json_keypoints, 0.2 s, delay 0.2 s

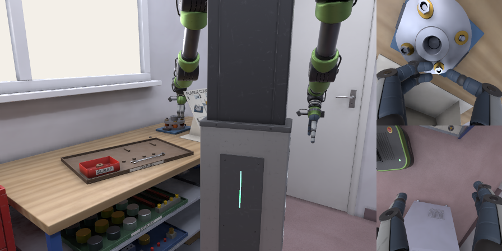R 600 -221 45, 0 0 -100, 100 0 0, 126, tips 0 -75 146, 12 74 147, -12 74 147. L 676 525 80, 0 0 -100, 98 22 0, 22, tips 0 21 130, 12 -19 131, -12 -19 131. Base. Camera -929 -129 436, 91 35 -23, 35 -94 -1
{"right": {"points": [600.4, -220.4, 164.9, 527.1, -220.5, 45.0, 673.2, -220.5, 44.7], "thumb": [0.0, -74.9, 145.6], "index": [11.5, 73.6, 146.7], "middle": [-11.5, 73.6, 146.7]}, "left": {"points": [676.4, 524.6, 199.7, 697.0, 529.5, 79.7, 655.8, 520.4, 79.7], "thumb": [0.0, 20.5, 129.8], "index": [11.5, -18.8, 130.5], "middle": [-11.5, -18.7, 130.9]}, "base": [0.0, 0.0, 0.000]}

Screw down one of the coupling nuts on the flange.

{"right": {"points": [600.5, -220.5, 164.8, 527.1, -220.5, 45.0, 673.2, -220.5, 44.6]}, "left": {"points": [673.0, 524.0, 222.2, 696.1, 529.5, 102.2, 649.8, 519.2, 102.2], "thumb": [0.0, 24.5, 129.8], "index": [11.5, -22.8, 130.5], "middle": [-11.5, -22.7, 130.9]}, "base": [0.1, 0.0, 0.000]}
